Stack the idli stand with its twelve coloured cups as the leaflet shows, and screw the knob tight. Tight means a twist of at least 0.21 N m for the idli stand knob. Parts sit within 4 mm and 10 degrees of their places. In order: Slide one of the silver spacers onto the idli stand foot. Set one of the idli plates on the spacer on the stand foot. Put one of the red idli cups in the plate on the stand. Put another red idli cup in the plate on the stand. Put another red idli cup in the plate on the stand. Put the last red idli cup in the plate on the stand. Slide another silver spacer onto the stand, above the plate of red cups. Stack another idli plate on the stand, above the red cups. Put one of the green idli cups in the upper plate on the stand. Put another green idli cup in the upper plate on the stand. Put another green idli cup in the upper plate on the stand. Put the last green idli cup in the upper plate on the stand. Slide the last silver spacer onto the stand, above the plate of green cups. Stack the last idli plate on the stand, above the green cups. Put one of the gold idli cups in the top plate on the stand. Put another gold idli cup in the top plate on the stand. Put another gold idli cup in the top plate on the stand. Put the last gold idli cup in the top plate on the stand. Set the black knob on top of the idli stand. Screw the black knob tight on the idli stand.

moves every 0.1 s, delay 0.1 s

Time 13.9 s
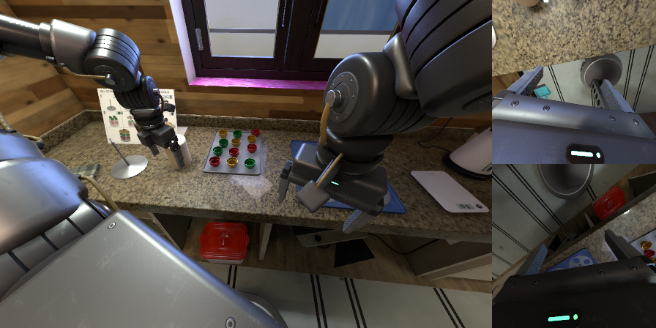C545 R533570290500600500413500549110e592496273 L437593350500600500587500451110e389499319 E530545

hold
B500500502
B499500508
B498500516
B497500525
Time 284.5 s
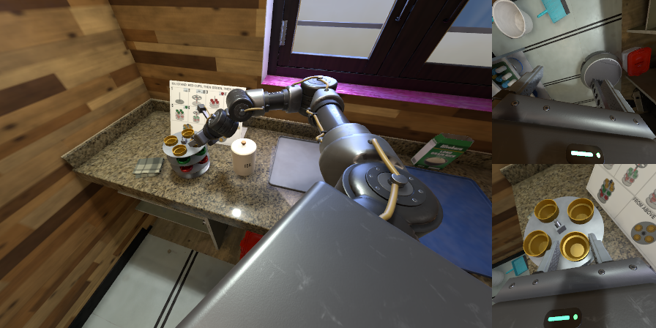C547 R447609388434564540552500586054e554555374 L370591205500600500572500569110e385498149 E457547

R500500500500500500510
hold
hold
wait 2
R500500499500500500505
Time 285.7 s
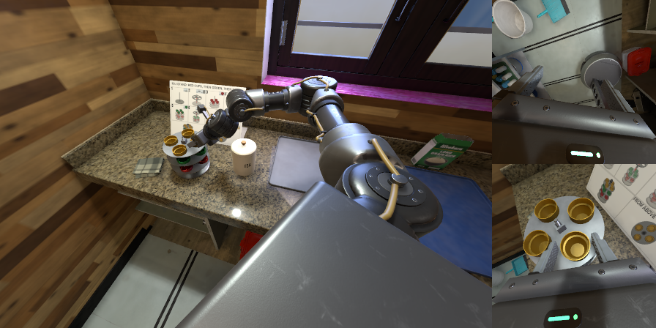C547 R447609388434564540552500586064e554555374 L370591205500600500572500569110e385498149 E457547

R505482502500501500500
R519479507500503500500
R535484512500505500500
R547487517501507501500e542492493
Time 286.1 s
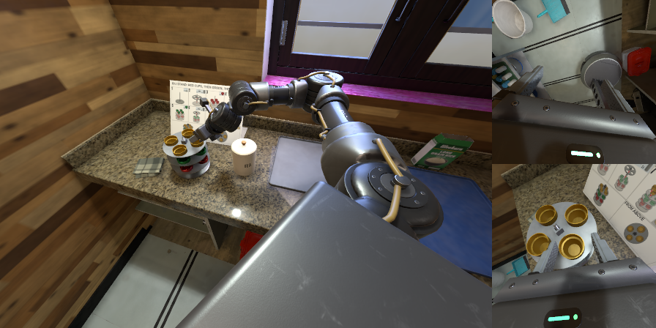C547 R452603390435564541554500584064e557552374 L370592205500600500572500569110e386498149 E457547

R554489519501508502500e550495489
R555490519501507502500e553497486
R554491517501507502500
R554492516501508502500
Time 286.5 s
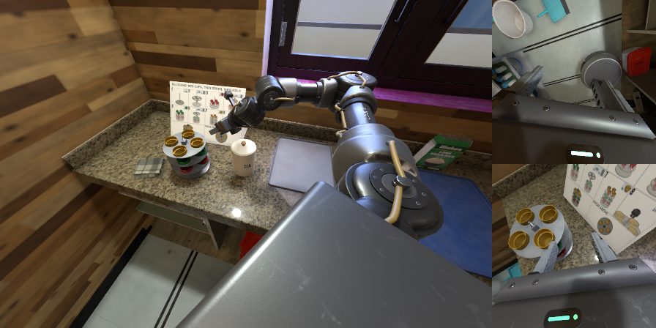C547 R473600397438562549562501578064e576551370 L370593205500600500572500569110e385498149 E457547

R555493514501508502500
R556495512501508503500
R558497511502508503500
R559499508502509502500
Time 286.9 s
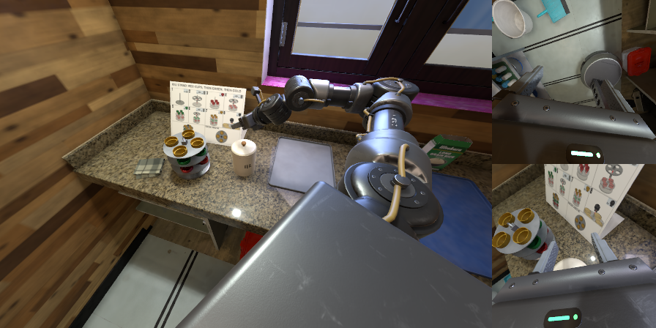C547 R496597403442559557571502571064e597552360 L370593205500600500572500569110e385498149 E457547

R559502503502509502500
R557507499501510501500e540504461
R556511496500511500500
R556514493500512499500
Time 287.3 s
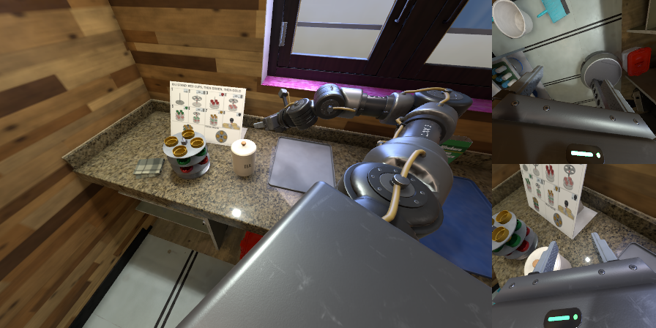C547 R520598405449556565580502560064e615552345 L370592205500600500572500569110e385498149 E457547

R557518490499512498500
R557521486497513497500
R556521484496514495500
R553522480495514494500
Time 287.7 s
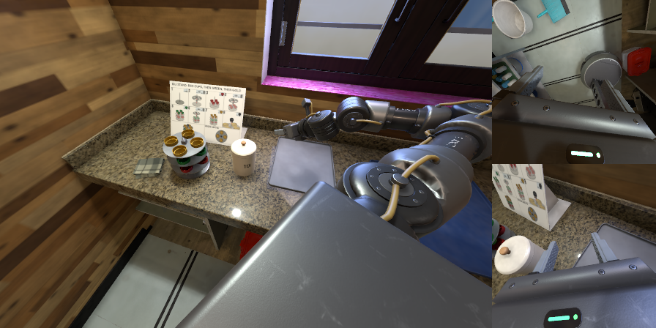C547 R543606400463559572589501545064e627552329 L370592205500600500572500569110e385498149 E457547

R551522478493515494500e512495476
R551520476492515494500
R552519475491515494500
R553520473489515494500
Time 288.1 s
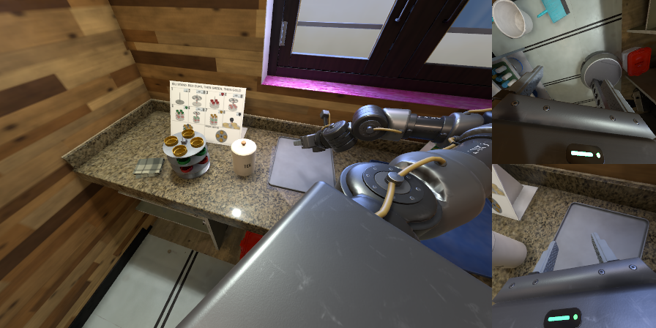C547 R565614391484568571597496526064e633549318 L370592205500600500572500569110e385498149 E457547

R552520474488515494500
R552519475488515495500e504487487
R553518476487515496500e503487487
R555515478486515497500e503486485
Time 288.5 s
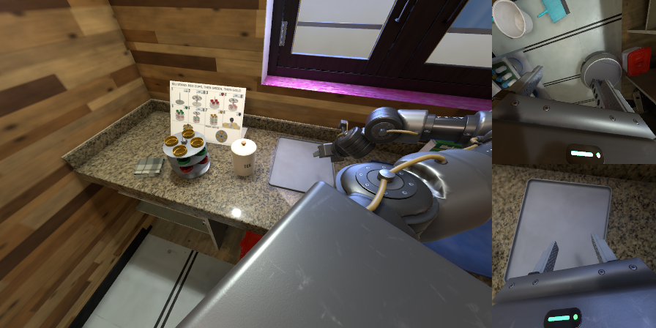C547 R587622380503580560599492506064e635543311 L370592205500600500572500569110e385498149 E457547

R557512480486514498500e502486486
R556509484486512499500e502489486
R556507488486511500500e502490487
R557504492486510501500e501491491
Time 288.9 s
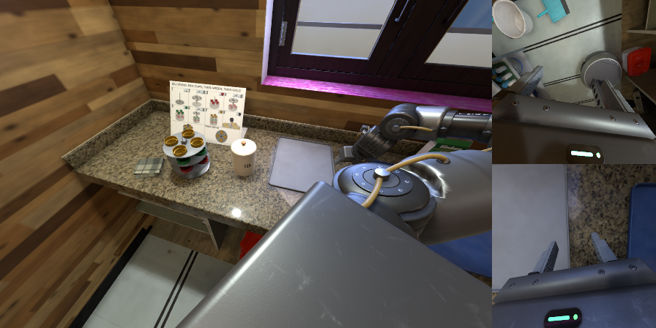C547 R610627373515590542599489489064e637538304 L370592205500600500572500569110e385498149 E457547

R559501494487509502500e499492497
R558499497488508503500e499494500
R556498498489507503500
R556500496490506504500
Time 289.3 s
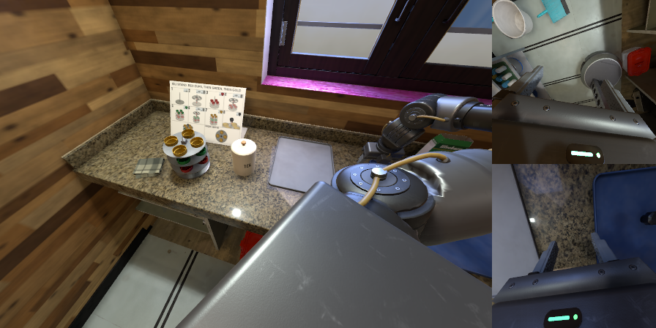C547 R634627371515596523597490479064e637535301 L370592205500600500572500569110e385498149 E457547

R556504493490505505500
R555508489491505506500
R553510484492504506500
R551512481493504506500
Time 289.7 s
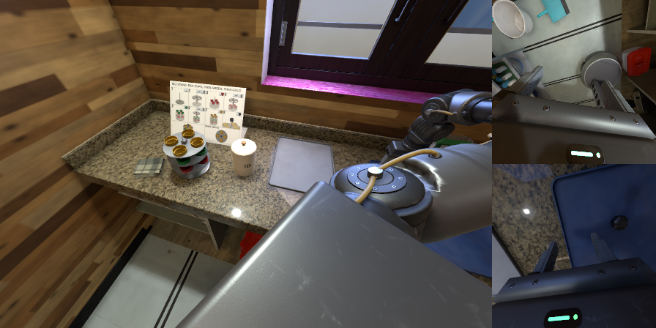C547 R656629368508599508596494473064e635534307 L370592205500600500572500569110e385498149 E457547

R548513480494504506500
R538510483496504505500
R528507487498503503500
R515503492
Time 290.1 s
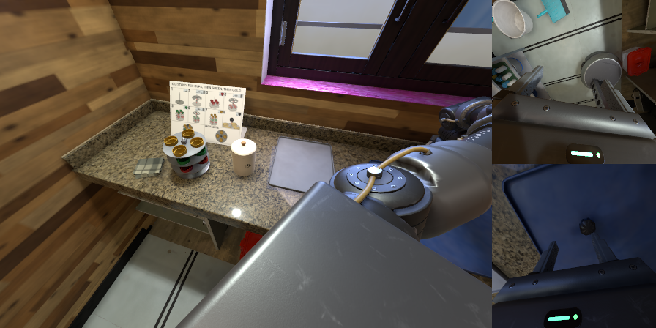C547 R674634361500600501595501469064e632540317 L370592205500600500572500569110e385498149 E457547

R505501497
hold
hold
hold
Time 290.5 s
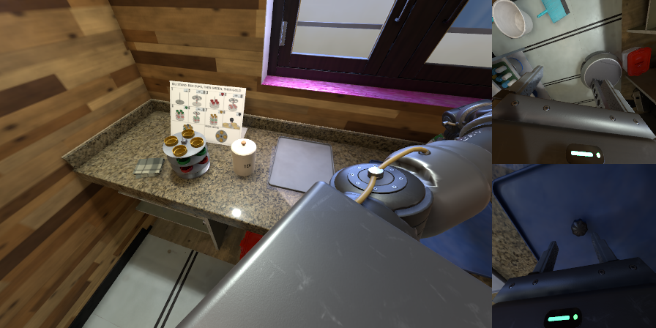C547 R676635359499600500595501468064e632542319 L370592205500600500572500569110e385498149 E457547

R508505503500499500481
R515510505500498500500
R512516506
R506520504500499499500
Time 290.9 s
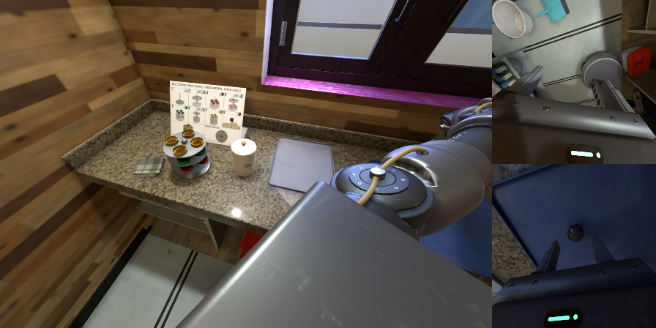C547 R680637361499600500595501469049e631545323 L370592205500600500572500569110e385498149 E457547

R501519502
R500514500
R500507500
hold
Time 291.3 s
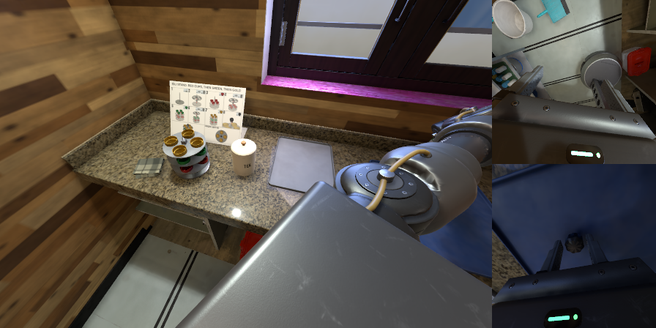C547 R681644361500600500595500470045e629551325 L370592205500600500572500569110e385498149 E457547

hold
hold
hold
R501500499
hold
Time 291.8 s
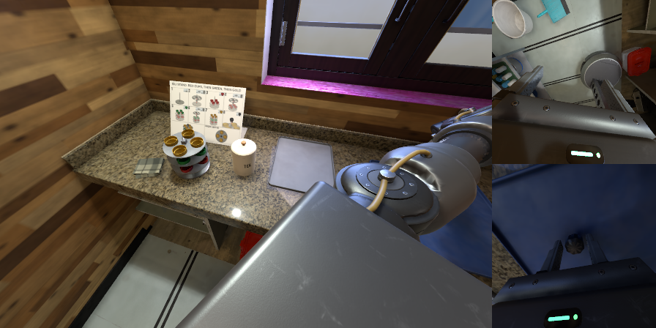C547 R681645361500600500595500470045e629552325 L370592205500600500572500569110e385498149 E457547

hold
hold
R500500500500499500460
R500500500500499500460
R500500500500500500460
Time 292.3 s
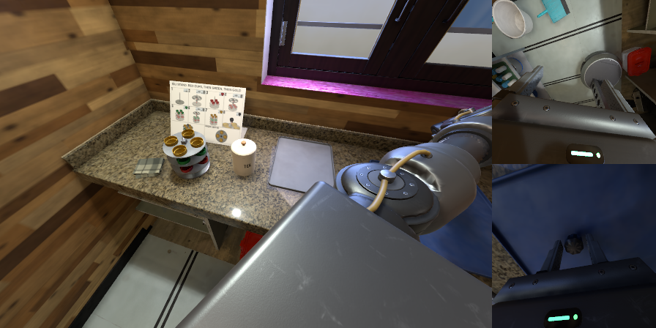C547 R681645361500600500595500470045e629552325 L370592205500600500572500569110e385498149 E457547

R500500500500500500465
hold
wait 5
R500498500 L500498500
R500492500e499497502 L500492500e500493500
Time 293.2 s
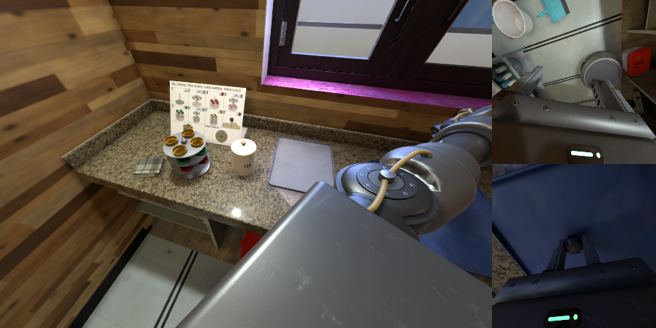C547 R681645361500600500596500471030e629552325 L370592205500600500572500569110e385498149 E457547

R500484500e499489503 L500484500e500484500
R500477500e499479502 L500477500e500478500
R500471499e500473500 L500473499e502475500
R500472499e500473500 L500473499e502475500
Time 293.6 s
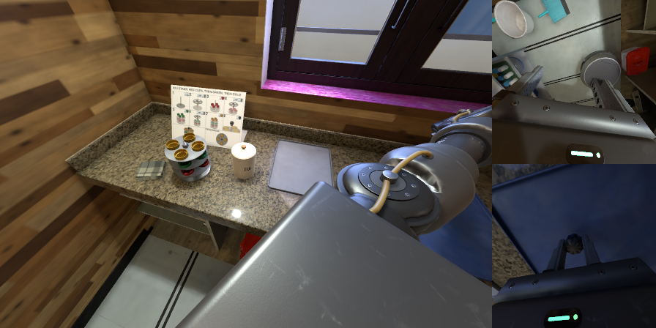C547 R681644361500600500596500471030e629554326 L370591205500600500572500569110e385499149 E457547

R500474500e500474500 L499474499e502475500
R499478500e500477501 L500478500e500478500
R499478500e500478501 L500478501e500478500
R500478500e500478501 L500479500e499478500
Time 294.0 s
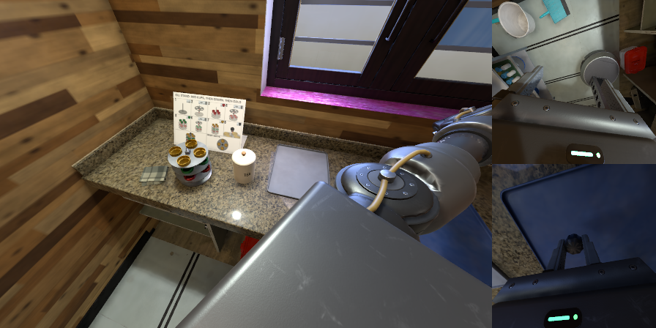C547 R681643361500600500596500471030e629553326 L370590205500600500572500569110e386498149 E457547

R500479500e499479501 L499480500e499478501
R500485500e499483502 L500485500e497482501
R500493500e499492500 L500493500
Re500497500
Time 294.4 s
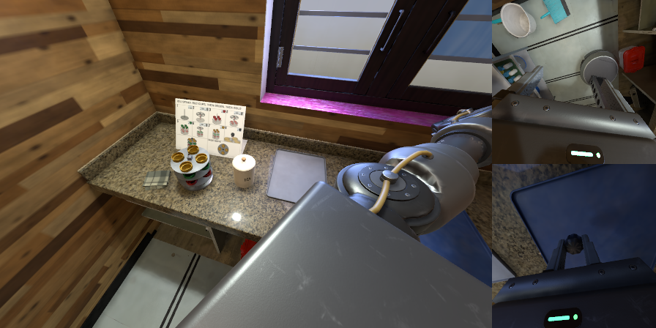C547 R681645361500600500596500471030e629554326 L370592205500600500572500569110e385498149 E457547

hold
hold
hold
R489501507500498500500
R476503515500496499500
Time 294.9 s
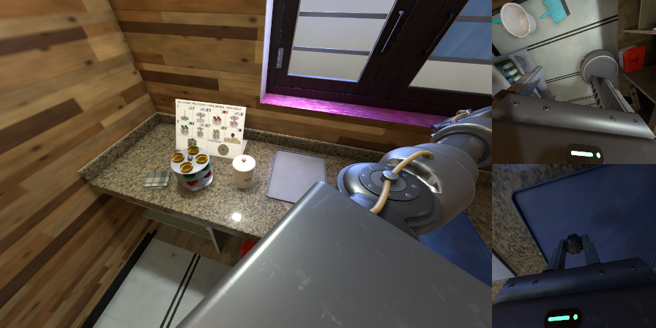C547 R681645361500600500596500471030e629553326 L370592205500600500572500569110e385498149 E457547

R463505524501493498500
R457505528502490497500
R452505529503488496500
R449505529504487496500
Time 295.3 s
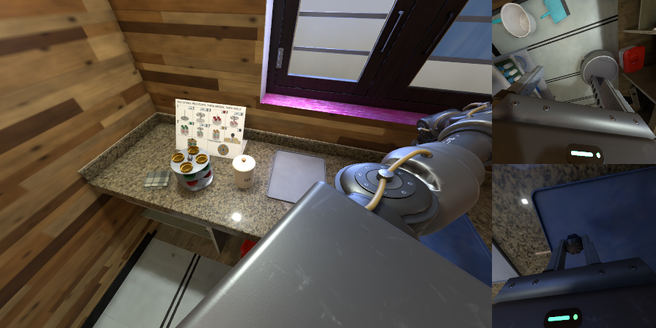C547 R668647370503600502598498480030e630549324 L370592205500600500572500569110e385498149 E457547

R449505527505487496500e502498496
R449506525505487496500e500502500
R448505524506486496500e500502500
R447504522506485497500e498501504
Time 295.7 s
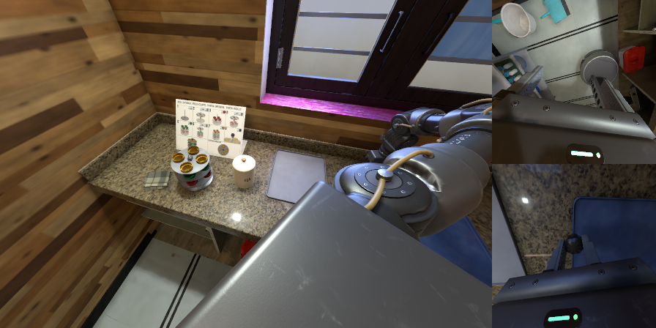C547 R647649381508599509600492498030e630548323 L370592205500600500572500569110e385498149 E457547

R446502519506485497500e497503506
R443500518506485498500
R442500518505486498500
R443499517505487498500
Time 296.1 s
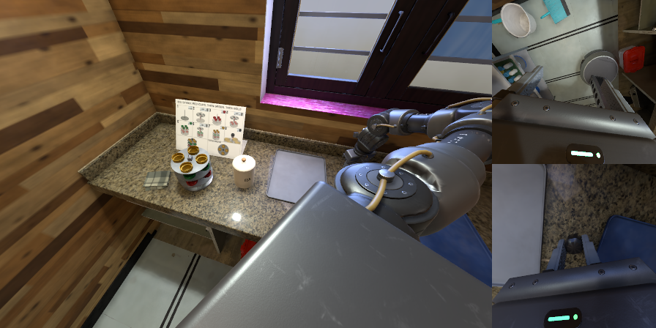C547 R624650389510598520597486518030e629548326 L369592205500600500572500569110e385498149 E457547

R443498518505487499500
R443497518504487499500
R443496519503488500500
R444496520503489500500
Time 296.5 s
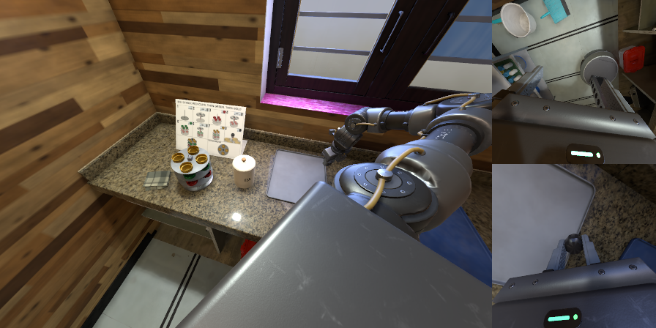C547 R601649396508596528592482535030e624549334 L370592205500600500572500569110e385498149 E457547

R444496520502490500500
R444496521502490500500
R445495520502490500500
R444494519502490500500
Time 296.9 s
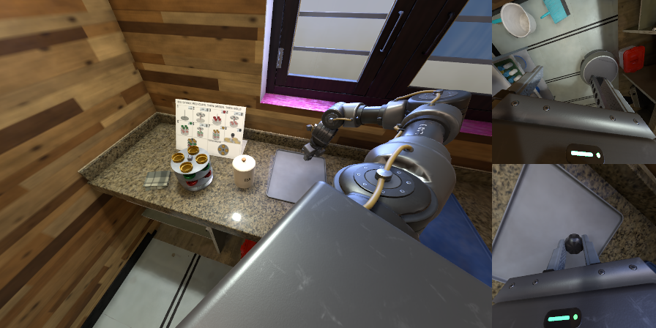C547 R578648404503595532586481548030e615553345 L370592205500600500572500569110e385498149 E457547

R444492518501490500500
R446492518501490500500
R445491517501490501500e465503526
R445491516501490501500
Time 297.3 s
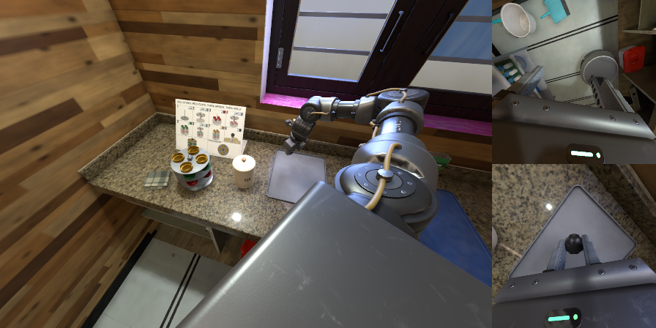C547 R555645412499594533578480559030e602556356 L370592205500600500572500569110e385498149 E457547

R444490515500490500500
R443490512499490500500
R443489510499491500500
R445489507499490500500
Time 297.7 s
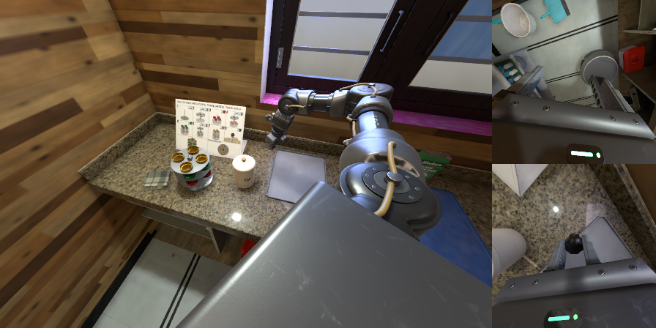C547 R531641418493594533569481570030e586557366 L369592205500600500572500569110e385498149 E457547

R444488503498490500500
R443488499498490499500
R442487495497490498500
R442485492497489498500
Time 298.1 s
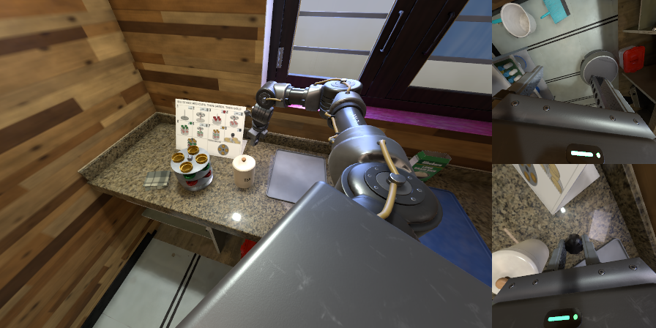C547 R509637419489595529558482579030e568556372 L370592205500600500572500569110e385498149 E457547

R446483487496489498500
R447482483495490498500e452485504
R449484481495490497500e448478501 Le499501500
R448485480495489497500e445474497
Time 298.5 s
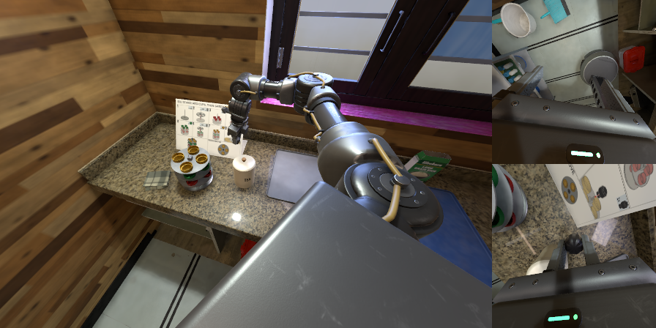C547 R486630414488597522545486588030e548552375 L370592205500600500572500569110e385498149 E457547

R449487478494489496500e442470492
R449487475494490495500e440471487
R451488473494490495500e441481484
R451491471494490495500e438490479
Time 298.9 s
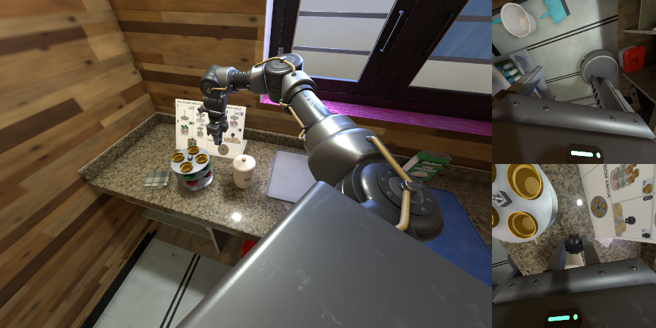C547 R465625405491599512530491595030e524541372 L370592205500600500572500569110e385498149 E457547

R453496470493490495500e437495474
R454498470494491495500e438497469
R463501475496493496500e450502472
R474503481498495497500
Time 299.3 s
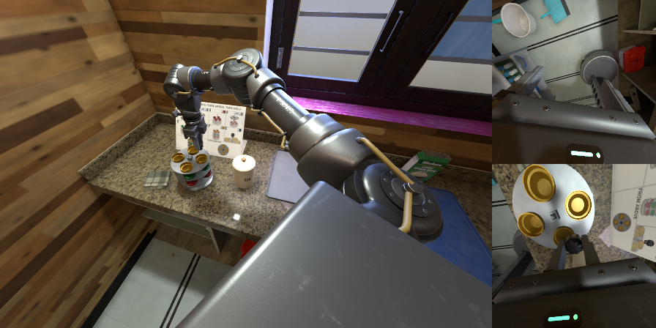C547 R445622392498600502516498599030e499538361 L370592205500600500572500569110e385498149 E457547

R487502490499497499500
hold
hold
hold
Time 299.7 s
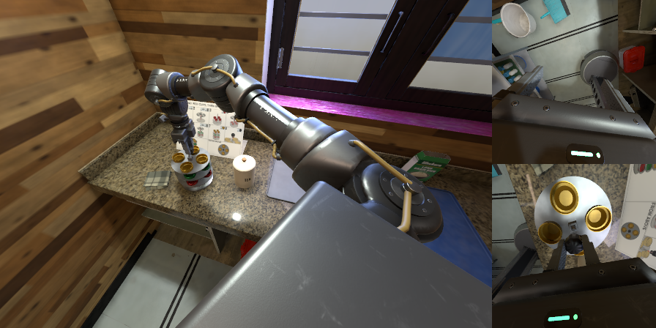C547 R438623387500600500511500599030e490540355 L370592205500600500572500569110e385498149 E457547

R500500500
R496501500
R491502501
R490503502
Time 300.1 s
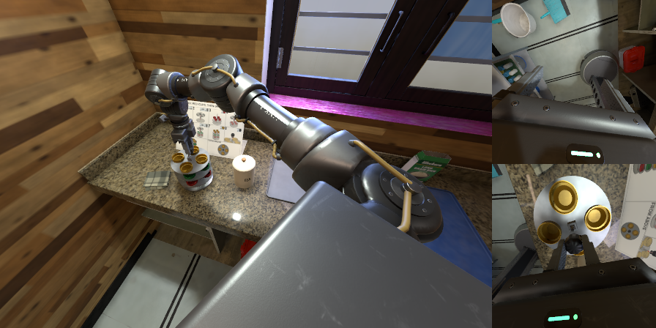C547 R438623387500600500511500599030e489540355 L370592205500600500572500569110e385498149 E457547

R494505502
R498504501
R500502500
hold
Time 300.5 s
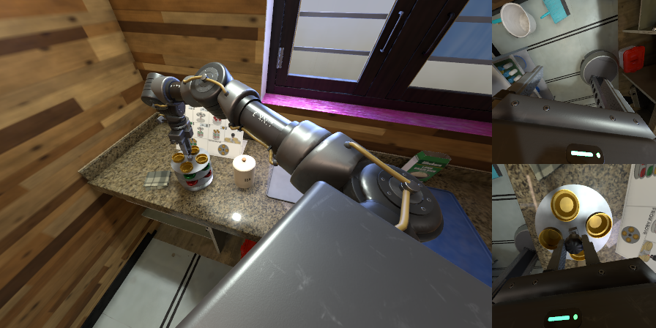C547 R435625388500600500511500599030e484543351 L370592205500600500572500569110e385498149 E457547

hold
hold
hold
R500500500
R500502500
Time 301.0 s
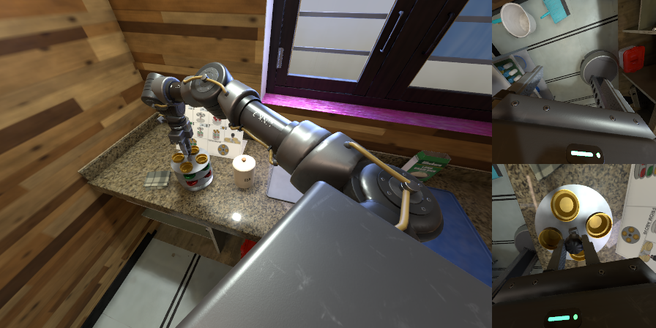C547 R435625388500600500511500599030e484543352 L370592205500600500572500569110e385498149 E457547

R500504499
R500505499
R501506500
R501506501
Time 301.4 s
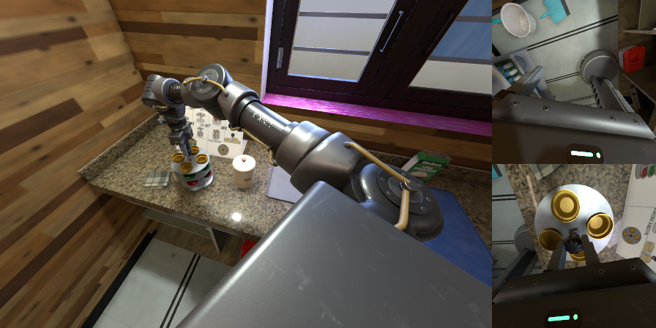C547 R435626388500600500511500599030e484544352 L370592205500600500572500569110e385498149 E457547

R501507500
R501504500
hold
hold
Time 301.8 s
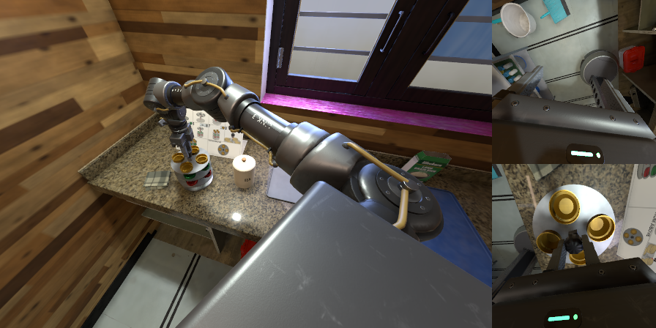C547 R435629388500600500511500599030e484545351 L370592205500600500572500569110e385498149 E457547

R501500500499513500500
R501500500499528500500
R501500499500542500500e499505500
R501500499500550500500e501501501
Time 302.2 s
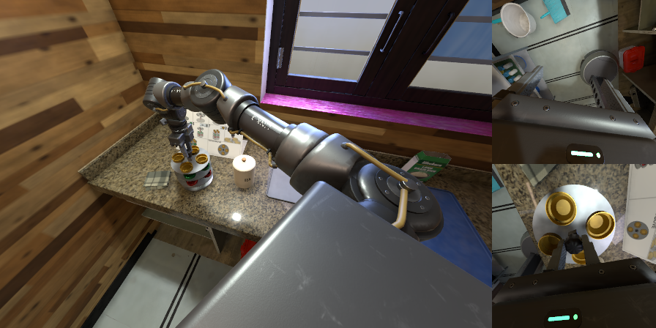C547 R434629388500600500529500596030e483546351 L370592205500600500572500569110e385498149 E457547

R501500499499555500500e500499502
R501500499499556500500e500499500
R501500499500556500500e501500501
R501500499500555500500e501501500
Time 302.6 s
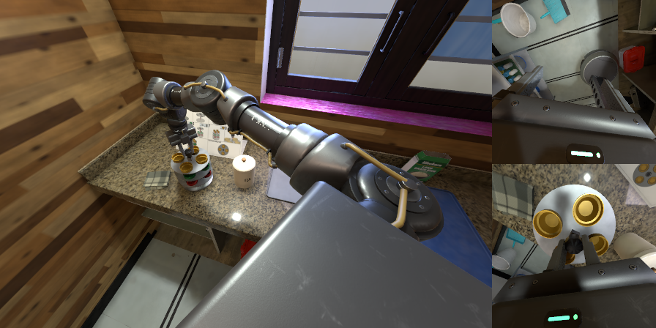C547 R435629388500600500586500550030e483547351 L370592205500600500572500569110e385498149 E457547

R501500499500556500500e501499502
R501500499500556501500e503500502
R500500499500555501500e502500502 Le500499501
R500500499500555501500e503501502
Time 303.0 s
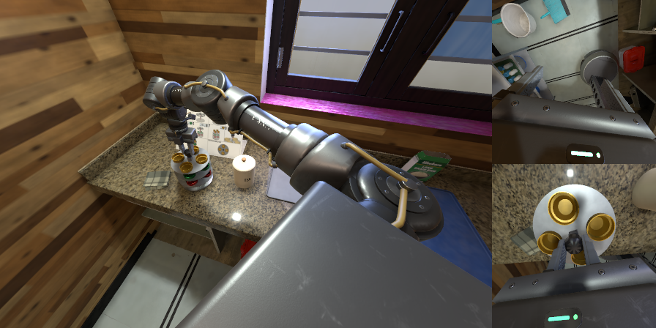C547 R435629388500600500597500474030e483547351 L370592205500600500572500569110e385498149 E457547

R500500499500555501500e504499502
R500500499500555501500e503499502
R500500499500555501500e503499502
R500500499500557500500e501500501 Le501501500
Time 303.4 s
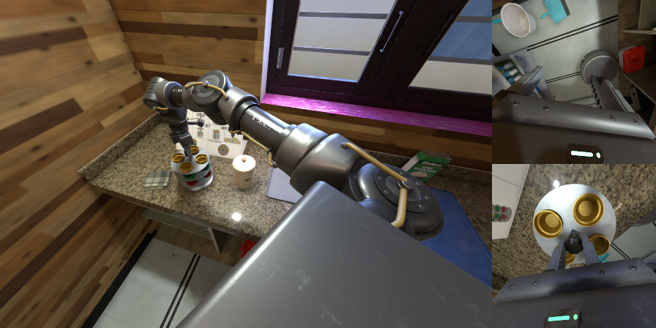C547 R435629388500600500550501414030e484547351 L370592205500600500572500569110e385498149 E457547

R500500500500556500500e500499500
R500500500500556500500e500499499
R500500500501556500500e500500500
R499500501501555500500e498500500
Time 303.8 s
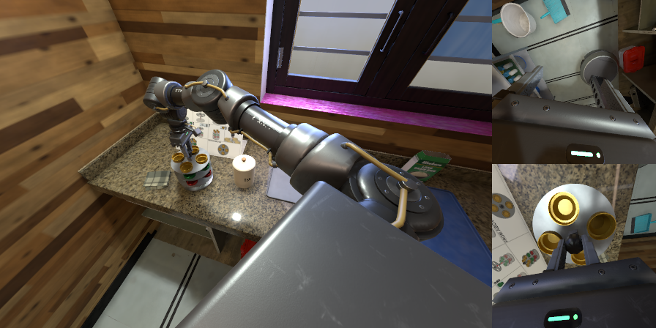C547 R435629388500600500473500404030e484546352 L370592205500600500572500569110e385498149 E457547

R500500501500556500500
R500500501501554500500e497504499
R500500501501549500500e499503499
R500500501500541500500
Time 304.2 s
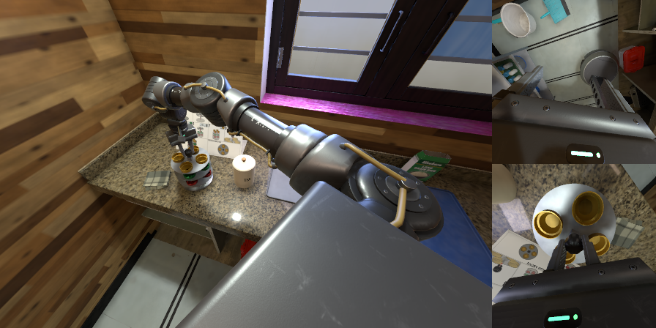C547 R435629388501600500413501451030e483548351 L370592205500600500572500569110e385498149 E457547

R500500501500524500500e497502498
R500500501501509500500
hold
hold
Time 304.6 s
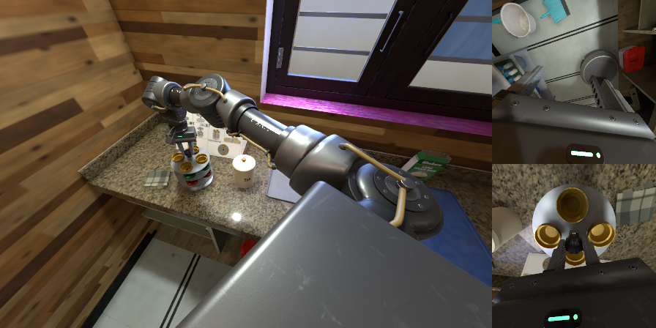C547 R435629388500600500401501487030e482548351 L370592205500600500572500569110e385498149 E457547

R500500501500500500515
R500500501500500500513
hold
hold
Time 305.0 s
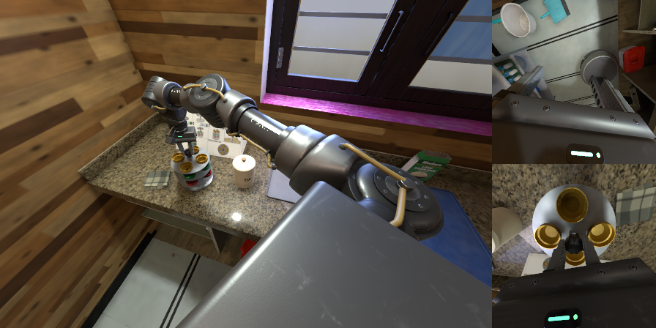C547 R435629388501600500401501488034e482548350 L370592205500600500572500569110e385498149 E457547

hold
hold
hold
hold
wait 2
